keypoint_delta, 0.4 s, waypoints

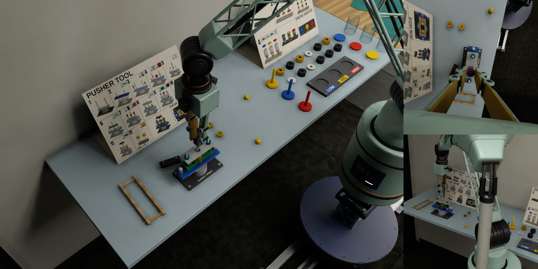R -17 1001 827, 0 100 0, 66 0 -75, 26. Base. Camera 1197, 0 77 64, 100 0 0

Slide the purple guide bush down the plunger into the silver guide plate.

R500510500517500481483500519 B500500500
